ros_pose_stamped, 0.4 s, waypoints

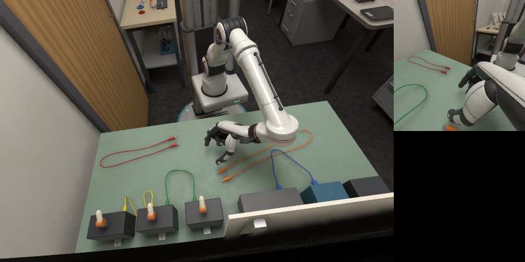R 577 -179 60, 11 -56 -82, -98 -18 -1, 48, tips 22 19 177, 22 114 178, 9 62 106, -14 57 94, -30 56 85. Base. Camera 927 -283 748, -56 8 -82, 27 96 -9
pose: {position: {x: 0.5768, y: -0.1788, z: 0.0600}, orientation: {x: 0.732, y: -0.612, z: 0.231, w: 0.188}}
gripper: {position: 0.0479}
thumb: {thumb_x: 0.0215, thumb_y: 0.0189, thumb_z: 0.1766}
index: {index_x: 0.0217, index_y: 0.1142, index_z: 0.1783}
middle: {middle_x: 0.0089, middle_y: 0.0622, middle_z: 0.1057}
ring: {ring_x: -0.0142, ring_y: 0.0573, ring_z: 0.0936}
little: {little_x: -0.0302, little_y: 0.0556, little_z: 0.0845}
base: {forward: 0.0000, left: 0.0000, turn_left: 0.000}

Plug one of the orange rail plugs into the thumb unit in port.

pose: {position: {x: 0.5749, y: -0.1854, z: 0.0472}, orientation: {x: 0.731, y: -0.614, z: 0.228, w: 0.192}}
gripper: {position: 0.0474}
thumb: {thumb_x: 0.0216, thumb_y: 0.0192, thumb_z: 0.1770}
middle: {middle_x: 0.0089, middle_y: 0.0623, middle_z: 0.1057}
ring: {ring_x: -0.0143, ring_y: 0.0574, ring_z: 0.0935}
little: {little_x: -0.0297, little_y: 0.0557, little_z: 0.0843}
